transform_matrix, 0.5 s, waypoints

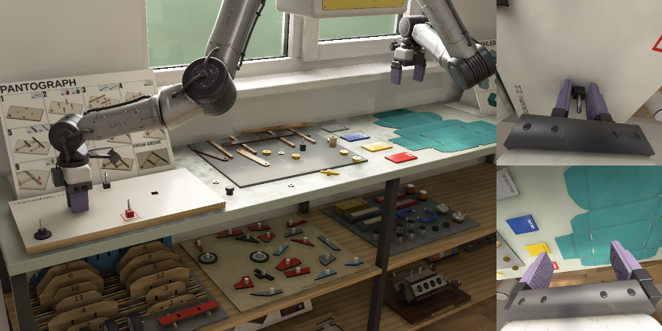R 165 -447 189, 0 0 -100, 0 -100 0, 94. L 38 701 35, 0 0 -100, -100 -1 0, 26. Base. Camera -1130 929 600, 80 -47 -38, -50 -87 2
right matrix: 1.000 0.002 -0.003 0.165 0.002 -1.000 0.001 -0.447 -0.003 -0.001 -1.000 0.189; gripper: 0.094
left matrix: 0.009 -1.000 0.001 0.038 -1.000 -0.009 -0.002 0.701 0.002 -0.001 -1.000 0.035; gripper: 0.026
base: 0.000 0.000 0.000

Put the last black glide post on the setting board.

left matrix: -0.029 -1.000 0.001 0.041 -1.000 0.029 -0.002 0.689 0.002 -0.001 -1.000 0.049
